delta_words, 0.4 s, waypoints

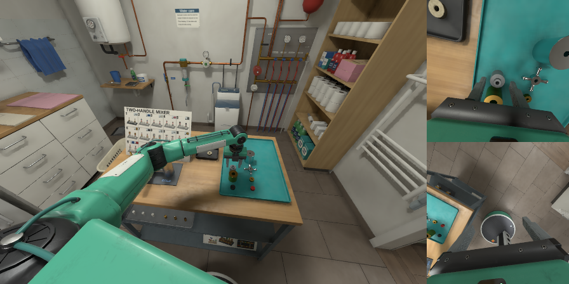R 521 336 112, 0 100 0, 57 0 -82, 110. L 109 603 512, 0 100 0, 100 0 -8, 54. Base. Camera 1478, 0 65 76, 100 0 0

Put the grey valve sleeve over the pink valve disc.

R right 0 tipaway 0 L left 3 down 23 B500500500
